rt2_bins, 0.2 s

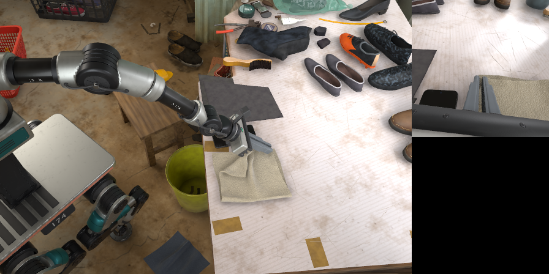R 600 -592 582, 55 -50 -67, -67 -74 0, 7. Camera -86 -900 1652, 44 38 -81, 65 -76 1

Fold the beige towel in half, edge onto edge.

0 127 124 140 128 128 128 242
